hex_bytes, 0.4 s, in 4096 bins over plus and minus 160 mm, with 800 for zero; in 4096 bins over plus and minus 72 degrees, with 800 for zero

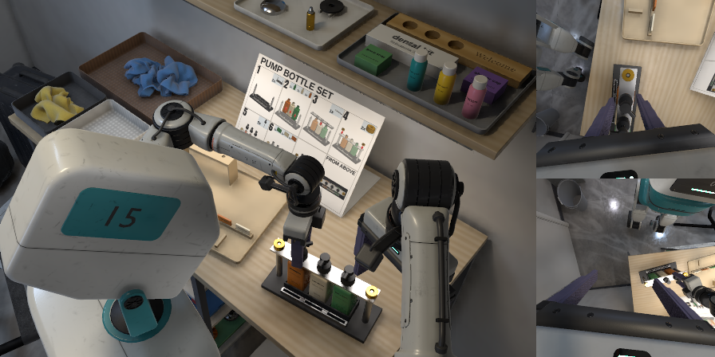R 173 757 432, 0 100 0, -54 0 84, 128. L 59 1071 736, 0 100 0, 32 0 95, 50. Base. Camera 1226, -1 74 67, 100 1 0

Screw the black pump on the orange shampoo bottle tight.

8008008008008008000008147FA7137FC7FE2FF840800800800
